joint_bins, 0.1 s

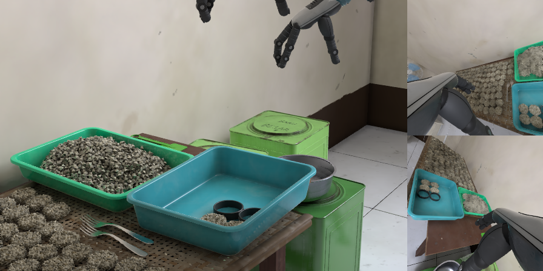R joints -36 47 30 137 39 -55 22, 357 -395 700, 0 0 -100, 100 0 0, 96, tips 15 -12 123, 21 106 124, 4 106 125. L joints 100 11 -79 99 48 -96 81, 567 -16 881, 0 0 -100, -100 0 0, 96, tips 15 12 123, 21 -106 124, 4 -106 125. Torso joints 158. Camera 756 968 1055, -12 -93 -35, -99 13 -2

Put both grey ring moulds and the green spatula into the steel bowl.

138 127 118 130 117 120 138 225 128 132 128 128 124 128 128 123 128 127 133 129 131 128 128 127 255 128 128 128 128 128 128 128 128 128 128
